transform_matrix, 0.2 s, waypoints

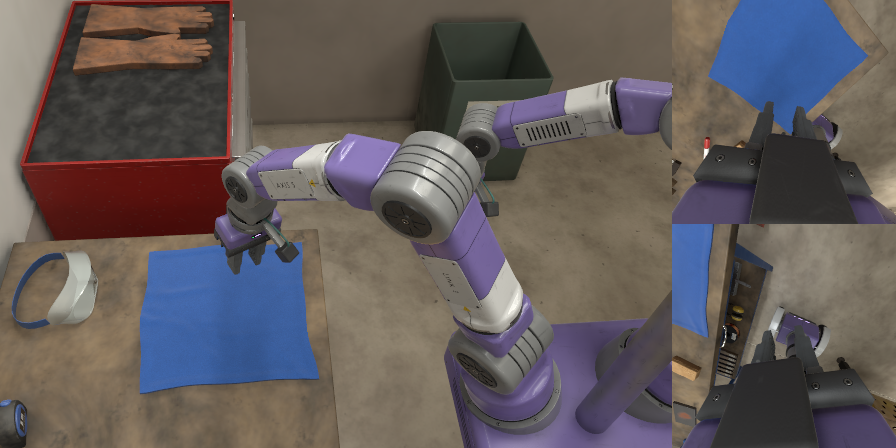R 346 187 1104, 8 14 -99, 54 -84 -8, 30. L 261 539 1112, 9 13 -99, 49 -87 -7, 30. Camera -391 485 1974, 64 -10 -76, -10 -99 5
right matrix: 0.839 0.538 0.077 0.346 0.525 -0.839 0.140 0.187 0.140 -0.077 -0.987 1.104; gripper: 0.030
left matrix: 0.869 0.486 0.090 0.261 0.474 -0.871 0.128 0.539 0.141 -0.068 -0.988 1.112; gripper: 0.030

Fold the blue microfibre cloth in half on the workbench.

right matrix: 0.748 0.658 0.082 0.317 0.638 -0.748 0.184 0.225 0.182 -0.085 -0.980 1.088
left matrix: 0.796 0.598 0.099 0.245 0.578 -0.798 0.172 0.569 0.182 -0.080 -0.980 1.095
